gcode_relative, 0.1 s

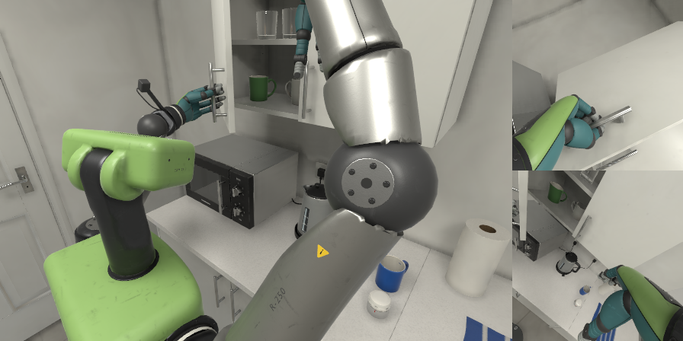R 375 -109 714, 0 0 -100, 98 21 0, 96, tips 15 -12 123, 21 106 124, 4 106 125, -13 107 122, -28 104 102. L 443 263 632, 80 -51 31, -54 -84 0, 0, tips 16 -46 122, 22 -52 125, 5 -45 123, -12 -47 122, -27 -53 108. Camera -45 -402 758, 62 65 -43, 72 -69 -1

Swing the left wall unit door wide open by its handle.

T2 G91 G1 X-5.7 Y4.6 Z0.5 A0.0 B0.0 C-1.1 S0.0
